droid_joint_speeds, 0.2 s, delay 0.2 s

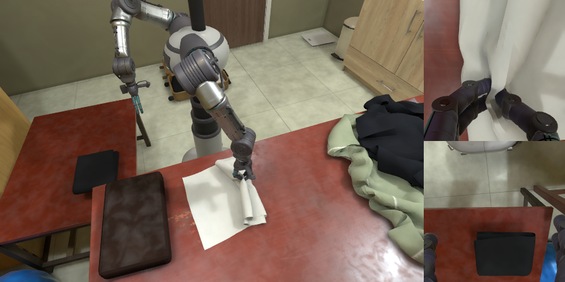R joints 129 -11 48 99 -45 -46 -15, 273 40 861, 0 0 -100, 0 100 0, 83, tips 0 -50 96, 8 49 97, -8 49 97. L joints 153 51 -89 113 61 -30 34, -7 473 800, 0 0 -100, 100 0 0, 0, tips 0 4 96, 8 -6 97, -8 -5 97. Torso joints 259. Camera 167 888 1472, -14 -66 -74, -95 29 -8

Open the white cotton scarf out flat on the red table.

[0.00, 0.01, 0.01, 0.00, 0.00, -0.01, -0.01, 0.00, 0.000, 0.000, 0.000, 0.000, 0.000, 0.000, 0.000, 0.000, 0.000, -0.11, 0.60, -0.36, -0.31, 0.51, -0.35, -0.67, 1.00, 0.000, 0.000, 0.000, 0.000, 0.000, 0.000, 0.000, 0.000, 0.000, -0.003]
